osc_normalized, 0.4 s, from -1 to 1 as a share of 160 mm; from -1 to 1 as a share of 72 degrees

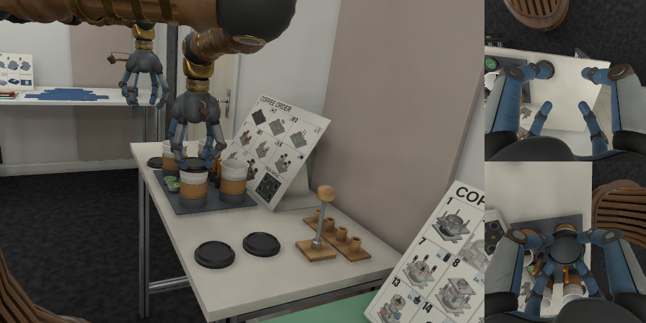R 499 -109 140, 1 0 -100, -60 80 0, 69, tips 0 -43 178, 46 -1 179, 1 46 178, -45 1 179. L 440 319 208, 0 -1 -100, -79 62 -1, 92, tips 0 56 179, 56 0 179, 0 -56 179, -56 0 179. Base. Camera 222 -972 453, 41 85 -33, 91 -41 9

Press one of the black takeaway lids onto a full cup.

[-0.001, -0.002, -0.017, 0.000, 0.000, 0.000, 0.09, 0.000, -0.158, 0.036, 0.206, -0.001, 0.057, 0.001, 0.196, 0.050, -0.212, 0.001, 0.057, 0.000, 0.000, 0.000, 0.000, 0.000, 0.000, 0.06, 0.000, 0.000, 0.000, 0.000, 0.000, 0.000, 0.000, 0.000, 0.000, 0.000, 0.000, 0.000, 0.000, 0.000, 0.000]
